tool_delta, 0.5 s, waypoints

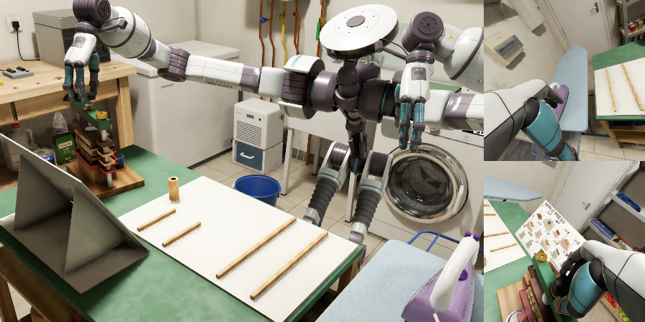R -447 391 1229, 1 100 1, -27 2 -96, 45, tips 21 25 153, 34 90 155, 9 91 155. L 412 398 997, 0 100 0, 18 0 98, 119, tips 21 14 152, 30 -130 154, 6 -130 154. Camera 684, 1 44 90, 100 -3 0

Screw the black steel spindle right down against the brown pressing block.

R499502500499500614486t501503500i500497499m500497499 L500500500
